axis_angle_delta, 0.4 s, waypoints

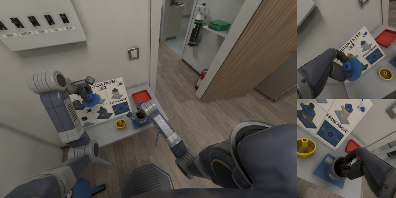R 495 -64 108, 0 0 -100, 99 15 0, 21, tips 15 29 125, 24 65 126, 6 65 126, -10 40 66, -21 39 60. L 523 200 332, 0 0 -100, -100 0 0, 26, tips 15 -25 124, 24 -66 126, 6 -66 125, -10 -43 56, -22 -42 51. Base. Camera 107 -19 750, 61 -16 -78, -25 -97 0

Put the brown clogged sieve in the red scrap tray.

right position: -0.2 0.0 0.0; gripper: 0.2; thumb: 0.0 1.0 0.0; index: 0.0 -1.1 0.0; middle: 0.0 -1.0 0.0; ring: 0.0 0.0 0.0; little: 0.0 0.0 0.0
left position: 0.0 0.0 0.1; gripper: 1.1; thumb: 0.1 -1.6 -0.4; index: -0.2 1.0 -0.3; middle: 0.0 0.6 -0.2; ring: 0.0 0.0 0.0; little: 0.0 0.0 0.0
base: 0.0 0.0 0.0
